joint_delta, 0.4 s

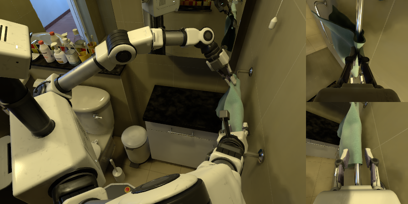R joints 159 29 124 127 -23 -26, 604 -266 1316, 78 43 -45, 62 -62 49, 40. L joints 125 -20 45 50 -55 39, 751 -92 1329, 31 -60 -74, 53 -53 65, 4. Torso joints 833. Camera 210 -459 1866, 29 61 -73, 86 -50 -8

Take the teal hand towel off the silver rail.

R500512472339529708500 L500500500500500500496
